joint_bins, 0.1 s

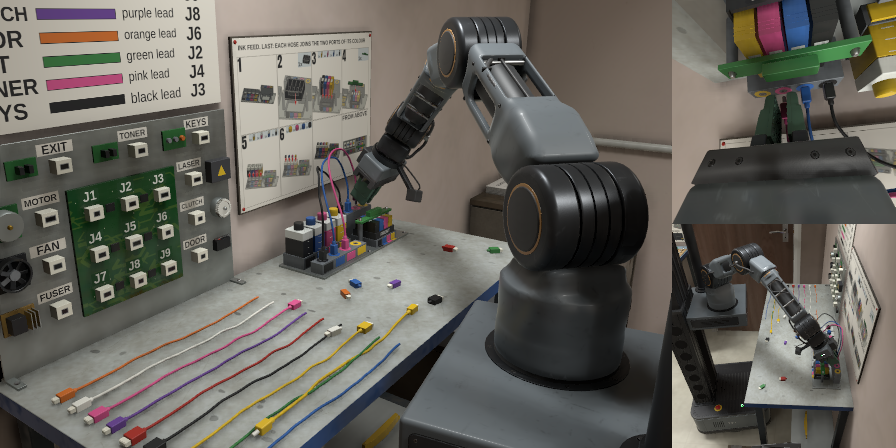R joints 53 54 69 38 37 -70, 513 -477 942, 55 -10 -83, 17 99 0, 11. Torso joints 530. Base. Camera 4 690 1301, 42 -85 -32, -90 -44 0

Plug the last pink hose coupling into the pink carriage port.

128 130 127 130 128 126 0 128 128 128 128
